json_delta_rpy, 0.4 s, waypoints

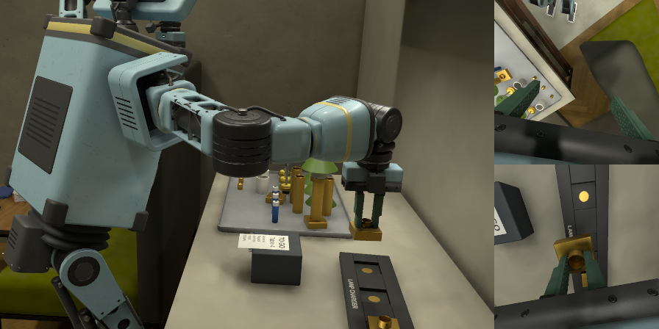R 292 -623 992, 0 0 -100, 78 -63 0, 24. L 353 249 1214, 0 0 -100, 0 100 0, 110. Base. Camera -516 -1195 1382, 62 73 -28, 77 -63 4

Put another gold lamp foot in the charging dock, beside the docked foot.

{"right": {"position": {"x": -4.0, "y": -44.1, "z": -1.7}, "rotation": {"roll": -0.1, "pitch": 0.3, "yaw": -7.0}, "grip": 0.00}, "left": {"position": {"x": 0.3, "y": 0.4, "z": -1.1}, "rotation": {"roll": 0.0, "pitch": 0.1, "yaw": 0.0}}, "base": {"forward": 0.0, "left": 0.2, "turn_left": 0.0}}
